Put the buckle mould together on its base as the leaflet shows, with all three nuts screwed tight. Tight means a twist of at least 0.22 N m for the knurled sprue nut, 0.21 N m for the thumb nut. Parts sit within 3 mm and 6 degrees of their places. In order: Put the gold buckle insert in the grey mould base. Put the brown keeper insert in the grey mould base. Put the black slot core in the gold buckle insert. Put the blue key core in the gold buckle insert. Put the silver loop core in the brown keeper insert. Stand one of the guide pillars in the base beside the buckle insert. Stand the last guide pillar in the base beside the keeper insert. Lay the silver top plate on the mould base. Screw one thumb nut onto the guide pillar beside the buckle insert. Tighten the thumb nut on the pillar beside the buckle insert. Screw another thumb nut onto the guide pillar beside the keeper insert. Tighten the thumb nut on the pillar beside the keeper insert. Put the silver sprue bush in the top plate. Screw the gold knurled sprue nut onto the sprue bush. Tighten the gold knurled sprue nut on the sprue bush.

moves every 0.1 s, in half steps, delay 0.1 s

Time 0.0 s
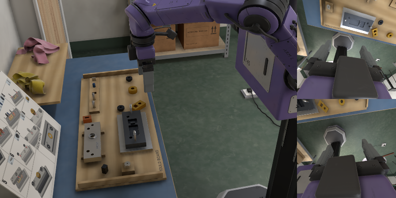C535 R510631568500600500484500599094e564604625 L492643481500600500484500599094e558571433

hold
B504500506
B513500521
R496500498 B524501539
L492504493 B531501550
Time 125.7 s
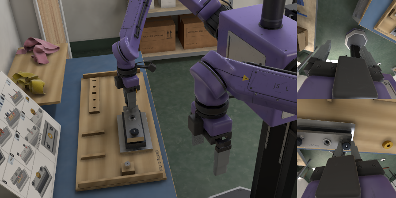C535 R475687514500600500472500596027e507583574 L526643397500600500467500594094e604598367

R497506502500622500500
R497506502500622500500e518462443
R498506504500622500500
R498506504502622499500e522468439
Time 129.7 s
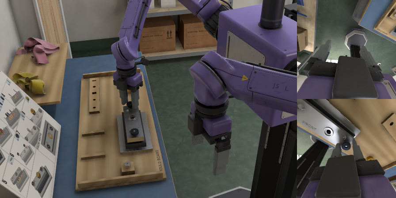C535 R475687514500600500413500549038e507583575 L526643397500600500467500594094e604598367

R500500500501376502500
R502500499500376500500e489542532
R502500499500374500500
R500498500500374500500
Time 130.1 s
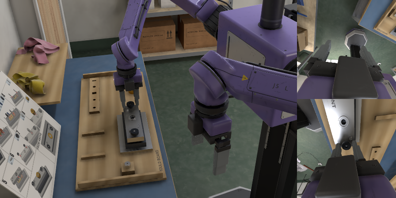C535 R475687514500600500404500471038e505591581 L526643397500600500467500594094e604598367

R500498500500376500500e495538526
R500500500500376500500
R500502500500376500500
R501502502500374500500
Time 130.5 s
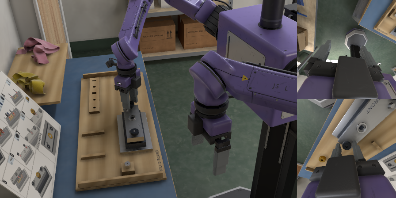C535 R475687514500600500454500411038e503599586 L526644397500600500467500594094e604598367

R501500502500374500500e497534518
R502500499498376501500
R500502500498384501500
R500502500500420500500
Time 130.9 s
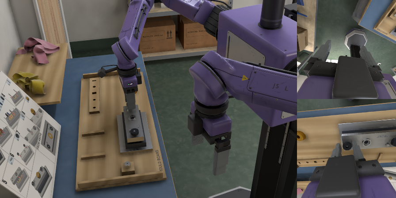C535 R476687514500600500531500405038e503604588 L526643397500600500467500594094e604598367

R500500500500460500500
hold
hold
hold
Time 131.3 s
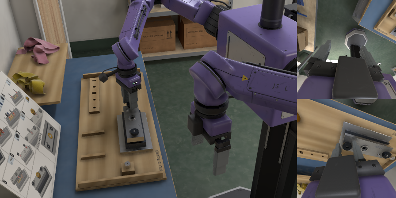C535 R475687514500600500555500417038e502606589 L526644397500600500467500594094e604598367

R501498497
hold
R500498496
hold
hold
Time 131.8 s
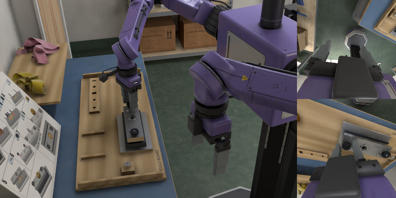C535 R475687514500600500555500416038e502606589 L526644397500600500467500594094e604598367

hold
R501500502500500500462
hold
hold
hold
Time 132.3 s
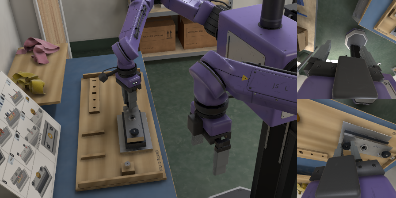C535 R475687514500600500555500416027e502606589 L526643397500600500467500594094e604598367

R500500500500508500500
R500500500500546500500
R500500500500590500500e501484490
R500500500500620500500
R500500500500628500500
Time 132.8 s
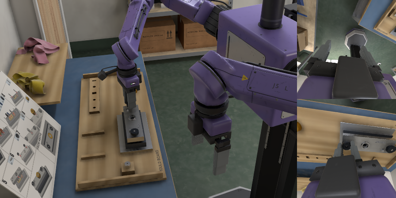C535 R475687514500600500532500405027e502604588 L526643397500600500467500594094e604598367

R500500500500630500500e503470485
R500500500500630500500
R500500500500632500500
R502498499500630500500e507464480
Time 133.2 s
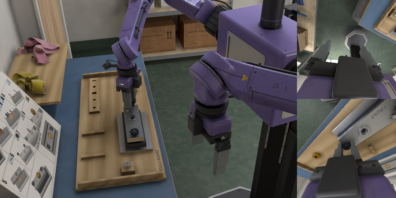C535 R475687514500600500452500412027e503599586 L526643397500600500467500594094e604598367

R502498499500630500500
R499498498500630500500
R499498498500630500500e510458469
R499498498500632500500
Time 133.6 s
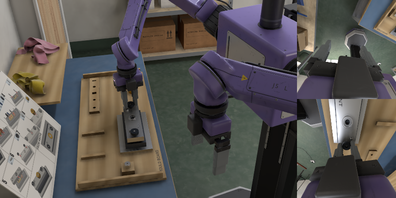C535 R475687514500600500403500477027e505592581 L526643397500600500467500594094e604598367

R499498498500630500500
R499498498500630500500e515454459
R499498498500630500500
R499498498500630500500e518456452
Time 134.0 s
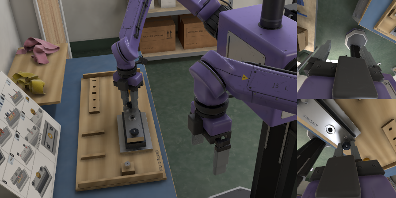C535 R475687514500600500417500556027e507583574 L526643397500600500467500594094e604598367

R499498498500630500500
R499498498500630500500e524458442
R499498498500630500500
R499498498501630502500e525464437
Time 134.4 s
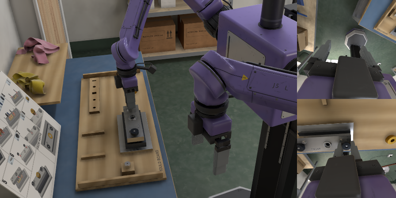C535 R475687514501600500486500599027e511575564 L526643397500600500467500594094e604598367

R499498498501630502500
R499498498501630502500
R498498501500630500500
R498498501500630500500e527484436
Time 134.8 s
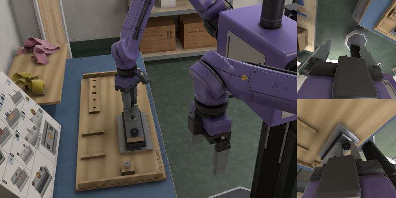C535 R475687514500600500564500577027e515569552 L526643397500600500467500594094e604598367

R498498501503630501500
R498498501503630501500e525490437
R500498500502630499500
R500498500500630500500
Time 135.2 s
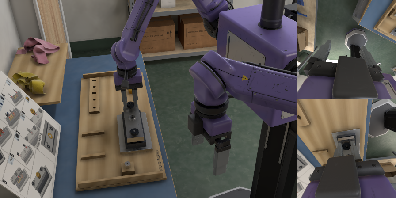C535 R475687514500600500600500504027e520566540 L526643397500600500467500594094e604598367

R500500500502630499500e533502425
R500500500502622499500
R500500500502582499500
R500500500501540502500
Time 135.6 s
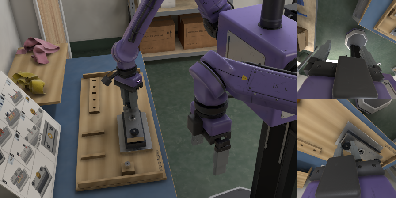C535 R475687514500600500571499429027e525567528 L526644397500600500467500594094e604598367

hold
hold
hold
R500500500500498500514
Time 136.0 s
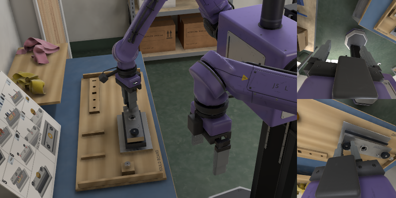C535 R475687514500600500557500418027e527567525 L526643397500600500467500594094e604598367

R500500500500498500511
hold
hold
R501498502502476499500
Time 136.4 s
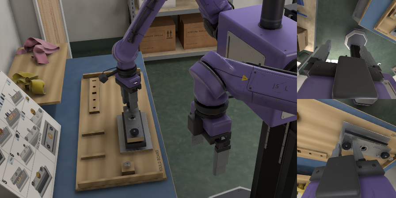C535 R475687514500600500558500418038e526567526 L526644397500600500467500594094e604598367

R500498500500434500500
R500498500500396500500
R500500500500380500500
R500500500500376500500
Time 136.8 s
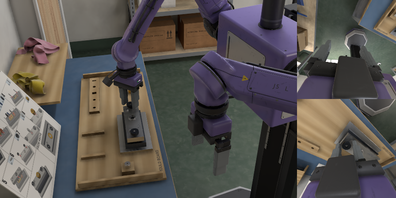C535 R475687514500600500587500451038e525566529 L526644397500600500467500594094e604598367

R500498500500374500500e475500561
R498498501500374500500
R500500500500376500500
R500500500500376500500
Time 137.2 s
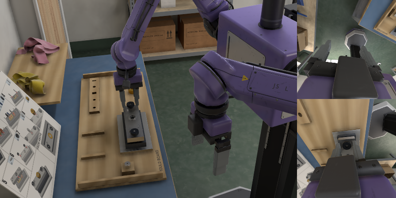C535 R475687514500600500596500529038e521566540 L526643397500600500467500594094e604598367

R500500500500376500500e473516564
R500500500500376500500
R500500500500376500500
R500500500500376500500e474528566
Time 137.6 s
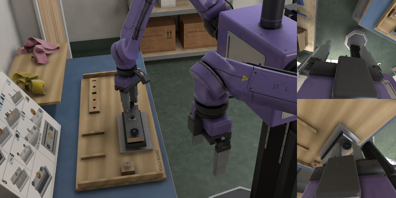C535 R475687514500600500546500589038e516569551 L526644397500600500467500594094e604598367

R500500500500374500500
R500500500500374500500
R500500500500376500500e475540561
R500500500500376500500
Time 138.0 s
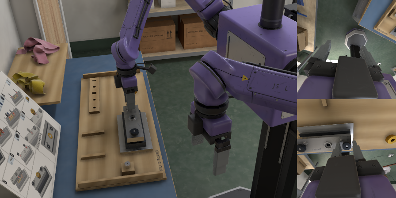C535 R475687513500600500468500595038e511574563 L526643397500600500467500594094e604598367

R500500500500376500500
R500500500500376500500e481548551
R501502502500376500500
R501500502500376500500
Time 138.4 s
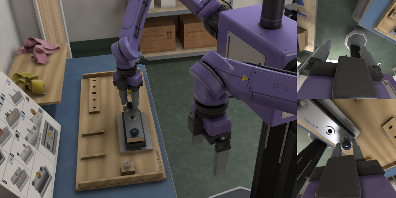C535 R475687513500600500410500543038e507582573 L526644397500600500467500594094e604598367

R500500500500374500500e486544536
R500500500500374500500
R499500498500374500500e489544529
R500500500500376500500
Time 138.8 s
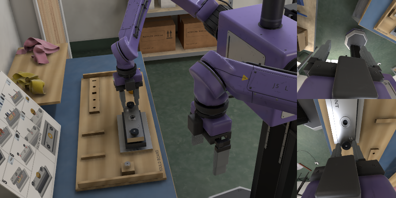C535 R475687513500600500406500465038e505591580 L526643397500600500467500594094e604598367

R500500500500376500500
R500500500500376500500e492540521
R500500500500374500500
R500502500498374501500
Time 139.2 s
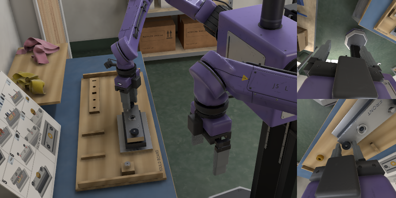C535 R475687513501600500460500408038e503598585 L526643397500600500467500594094e604598367

R500502500498374501500
R500500500500400500500
R500500500500442500500
hold
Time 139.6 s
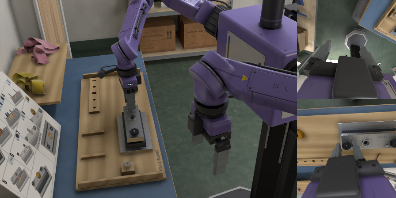C535 R475687514500600500530500405038e502603587 L526643397500600500467500594094e604598367

hold
hold
R500500500500500500462
hold
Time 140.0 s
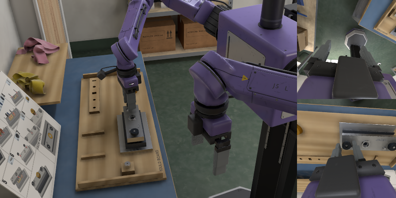C535 R475687514500600500534500406037e502603587 L526643397500600500467500594094e604598367

hold
hold
R500500500500508500500
R500500500500546500500e501494497
R502500499500588500500
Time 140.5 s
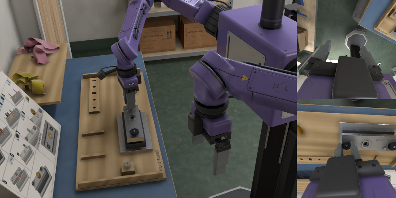C535 R475687514500600500531500405027e502603587 L526643397500600500467500594094e604598367

R503500501500616500500e504476491
R503500501500624500500
R504500500500626500500
R503500498500626500500e506468483
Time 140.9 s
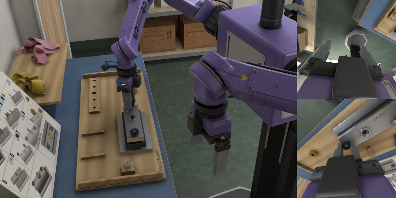C535 R475687514500600500461500408027e503599586 L526643397500600500467500594094e604598367

R503500498500626500500
R503500498500628500500
R502500496500628500500e509460472
R502500496500628500500
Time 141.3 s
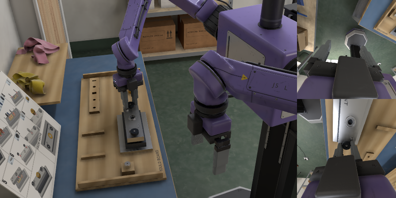C535 R475687514500600500406500465027e504593582 L526643397500600500467500594094e604598367

R502500496500626500500
R502500496500626500500e512456461
R501500497500626500500
R501500497500628500500
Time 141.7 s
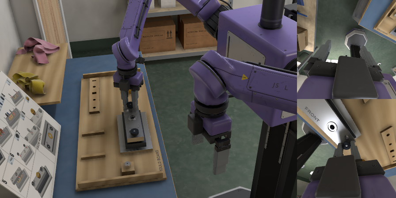C535 R476687514500600500410500544027e506585575 L526643397500600500467500594094e604598367

R501500497500628500500e519456449
R501500497500626500500
R499500498498626501500
R499500498500626500500
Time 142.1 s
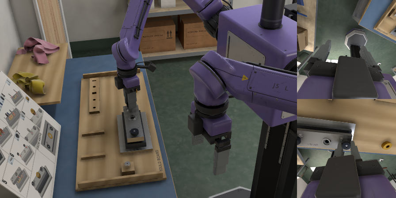C535 R476687514500600500470500595027e510577566 L526643397500600500467500594094e604598367

R499500498500626500500e524468438
R497500499500626500500
R498500501501626502500
R498500501501626502500e526478434
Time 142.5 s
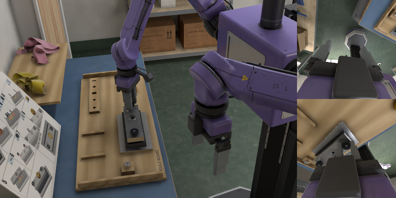C535 R476687513501600500548500588027e514570555 L526643397500600500467500594094e604598367

R498500501503626501500
R499500503503626501500
R499500503502626499500e526490438
R499500503502626499500
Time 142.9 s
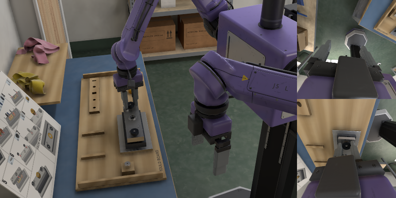C535 R475688513500600499597500526027e519567543 L526643397500600500467500594094e604598367

R501500502502626499500
R501500502502626499500e525500439
R501502502502626499500
R503502501502620499500
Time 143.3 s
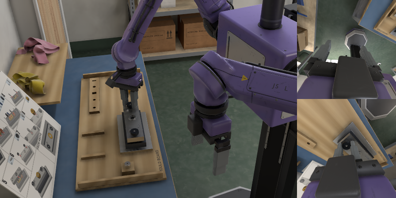C535 R475688513500600499585499447027e524566532 L526643397500600500467500594094e604598367

R503502501502582499500
hold
hold
R504502500502500499500
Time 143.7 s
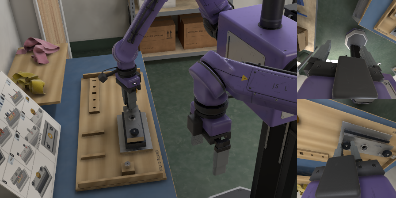C535 R475688514500600499552499415027e527567525 L526644397500600500467500594094e604598367

hold
hold
R504502500502498499515
R504502500502498499511
hold
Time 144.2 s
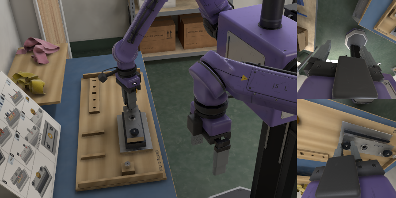C535 R475688514500600500552500414029e527567524 L526644397500600500467500594094e604598367

hold
R501500502500492500500
R499498503500456500500e488494528
R499498503500414500500
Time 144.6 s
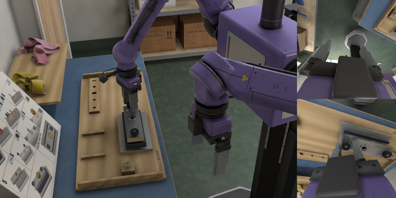C535 R476688513500600500553500415038e527567524 L526643397500600500467500594094e604598367

R500498500500386500500
R500500500500378500500
R500498500500376500500
R500498500500376500500e475502563
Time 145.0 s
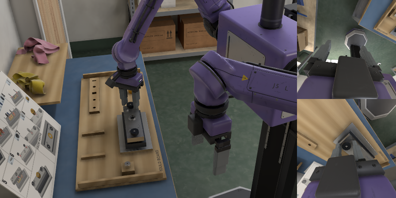C535 R476688514500600501593500463038e523566532 L526643397500600500467500594094e604598367

R500500500500378500500
R500500500499378498500
R500500500499378498500
R498498501500378500500e476516565
